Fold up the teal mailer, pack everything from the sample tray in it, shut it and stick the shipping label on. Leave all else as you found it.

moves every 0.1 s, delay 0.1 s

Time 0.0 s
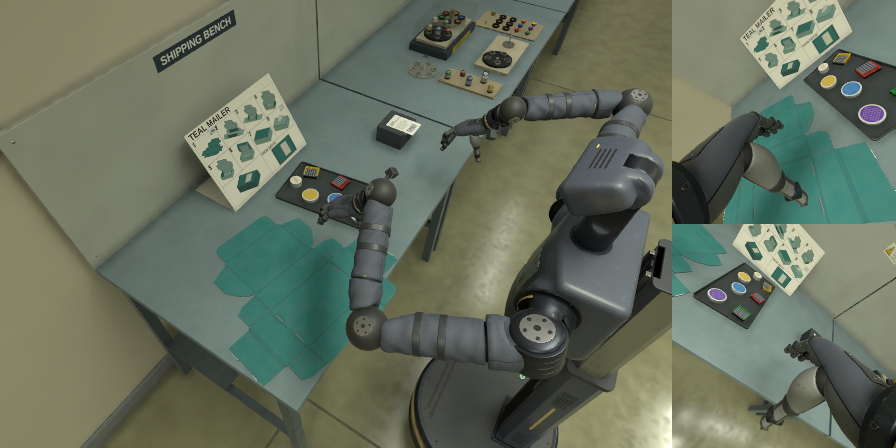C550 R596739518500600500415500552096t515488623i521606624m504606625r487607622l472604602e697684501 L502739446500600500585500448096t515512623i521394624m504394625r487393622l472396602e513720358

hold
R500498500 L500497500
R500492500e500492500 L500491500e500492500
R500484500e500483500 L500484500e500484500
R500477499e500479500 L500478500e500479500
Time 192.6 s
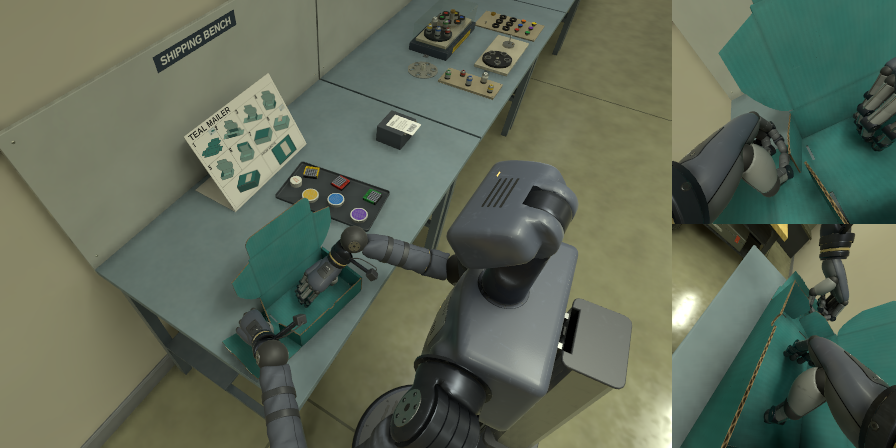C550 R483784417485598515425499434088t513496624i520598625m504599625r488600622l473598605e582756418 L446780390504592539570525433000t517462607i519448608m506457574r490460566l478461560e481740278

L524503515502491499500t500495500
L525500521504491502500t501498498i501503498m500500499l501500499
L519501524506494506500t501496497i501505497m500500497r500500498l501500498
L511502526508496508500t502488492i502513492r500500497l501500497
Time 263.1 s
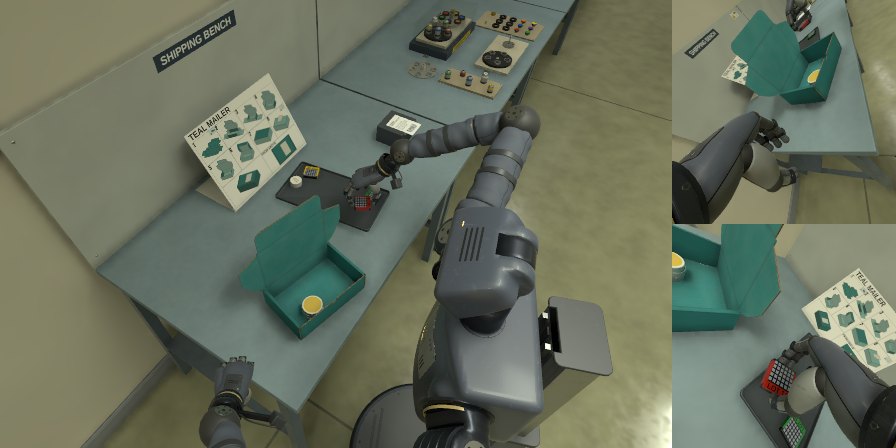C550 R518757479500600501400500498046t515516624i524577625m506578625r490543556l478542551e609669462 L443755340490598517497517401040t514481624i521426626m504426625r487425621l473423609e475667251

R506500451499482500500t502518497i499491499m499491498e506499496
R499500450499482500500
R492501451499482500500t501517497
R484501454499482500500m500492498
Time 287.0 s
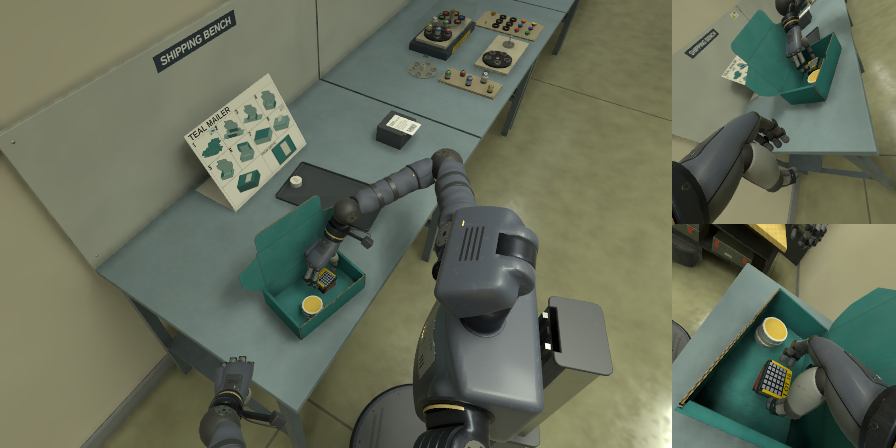C550 R486776427500600500426500432060t515509625i524584626m506584626r490541563l479539558e573715478 L443755340490598517497517401040t514481624i521426626m504426625r487425621l473423609e475667251

R500485500t500506500i500497500m500496499
R502470501t500502500i500498500m500498500
R514461505500501500500t500508499i500496499m500496499
R528461510500503500500t500499500i500500499m500501500
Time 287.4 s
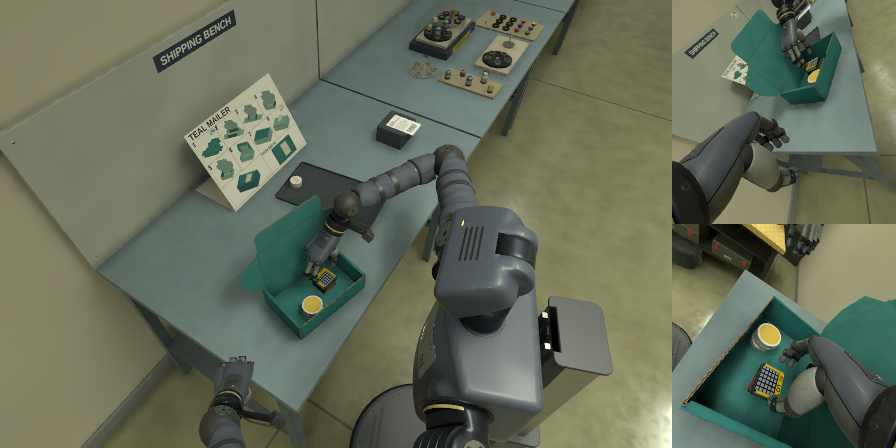C550 R489765428500600500426500433052t515514624i524581625m506581625r490540566l479539559e577707479 L443755340490598517497516401040t514481624i521426626m504426625r487425621l473423609e475667251

R535473516500511500500i500501500m500501500
R536488520500520500500e538426484
R534496525499525500500e536434477
R531499530499527500500e530445474
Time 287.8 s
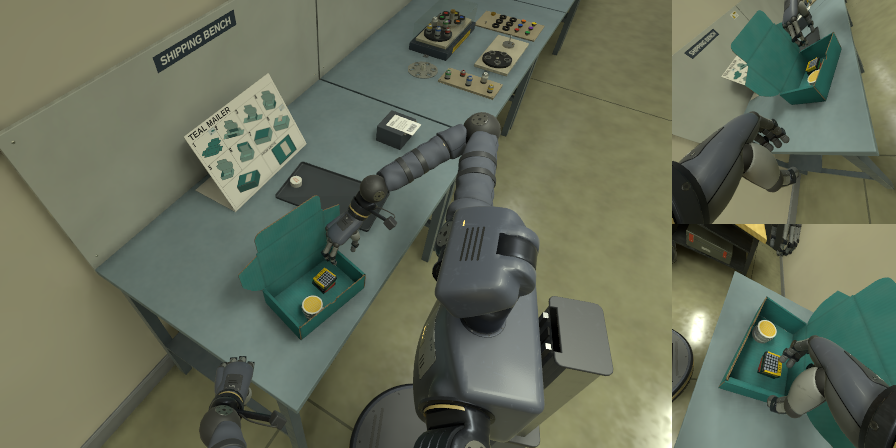C550 R504757437500600500411500455054t515513625i524582625m506582625r490540566l479539559e593676473 L443755340490598517497517401040t514481624i521426626m504426625r487425621l473423609e475667251

R527500536500528499500
R525500540500528499500
R519500545500528500500
R512500548500528500500
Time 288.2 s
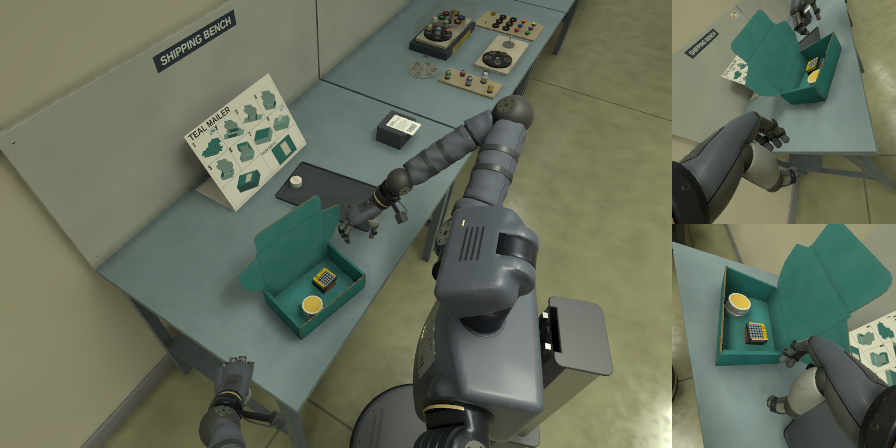C550 R515757454500600500400500496054t515512625i524582625m506582625r490540566l479539559e602661463 L443755339490598517497517401040t514481624i521426626m504426625r487425621l473423609e475667251

R500500551500528499500
R487500552501528499500
R476500549500528500500
R470500545499528501500
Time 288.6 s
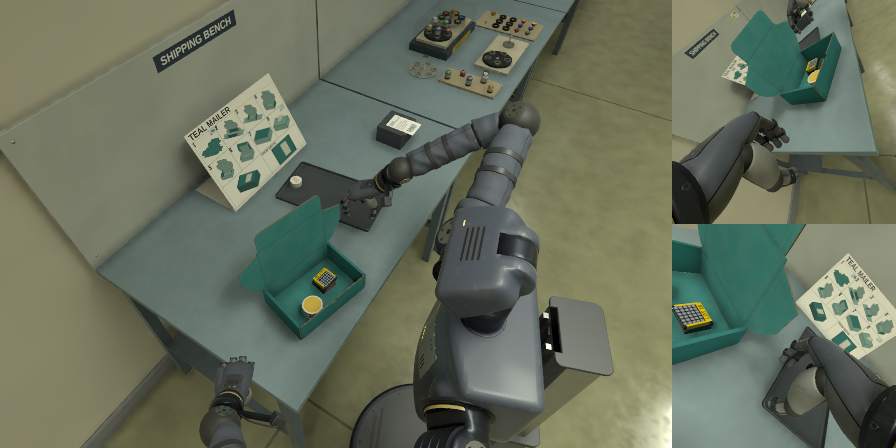C550 R511757476500600499407500538054t515512625i524582625m506582625r490540566l479539559e604670466 L443755340490598517497517401040t514481624i521426626m504426625r487425621l473423609e475667251

R469500541498528502500
R469500537497528502500
R470499533497528503500
R470500531498528503500
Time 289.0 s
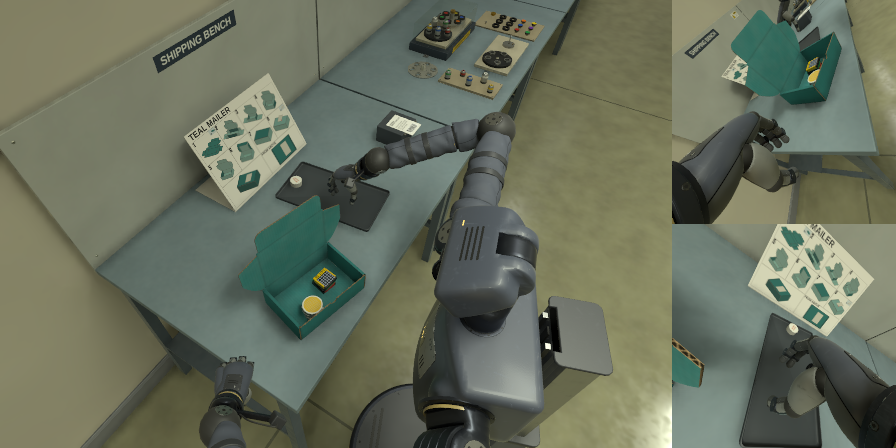C550 R499757493495600495432500573054t515512625i524582625m506582625r490540566l479539559e595684474 L443755340490598517497517401040t514481624i521426626m504426625r487425621l473423609e475667251

R471500529498529504500
R471500527498529504500
R472500526499528504500
R474500525499528504500
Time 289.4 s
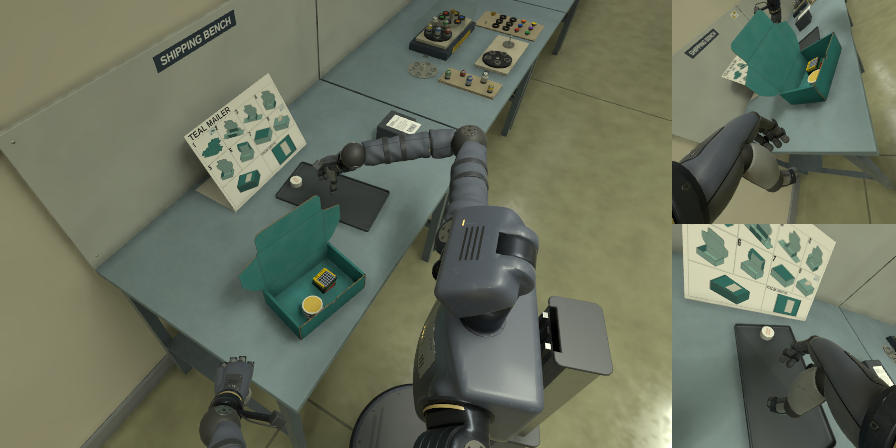C550 R486757506487599496469500595054t515512625i524582625m506582625r490540566l479539559e581699479 L443755340490598517497517401040t514481624i521426626m504426625r487425621l473423609e475667251

R476500524499528505500
R476501525500527505500
R474507530500524505500
R471514535501520504500
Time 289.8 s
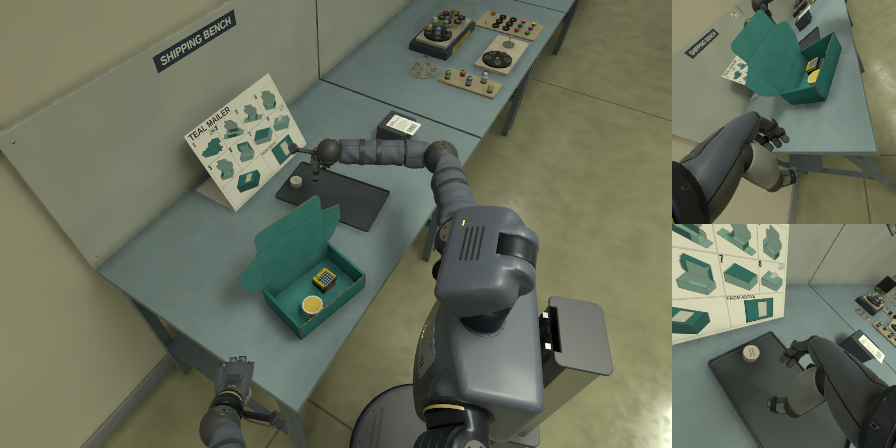C550 R476758519479598502508500600054t515512625i524582625m506582625r490540566l479539559e564712479 L443755340490598517497517401040t514481624i521426626m504426625r487425621l473423609e475667251

R475521532501512503500e461518492
R481523524501504503500
R489515513
hold
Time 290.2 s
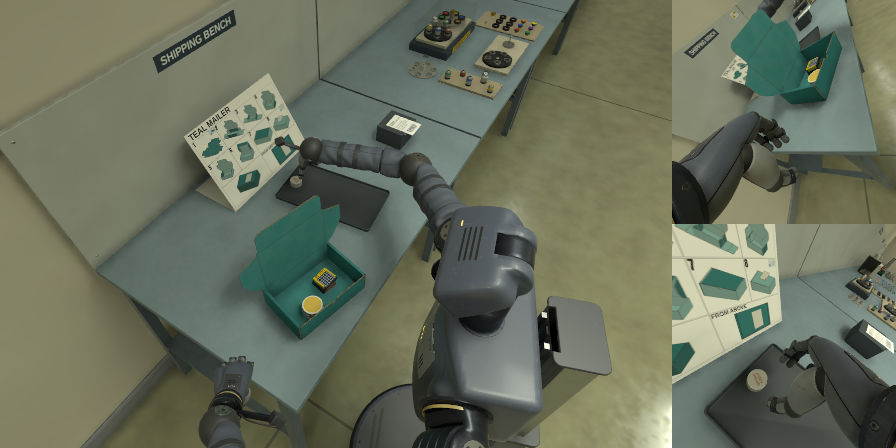C550 R467767531475597505519500598055t515512625i524582625m506582625r490540566l479539559e551718476 L443755340490598517497516401040t514481624i521426626m504426625r487425621l473423609e475667251

R500500499
R500500499
R498502500
R492509501500502500500
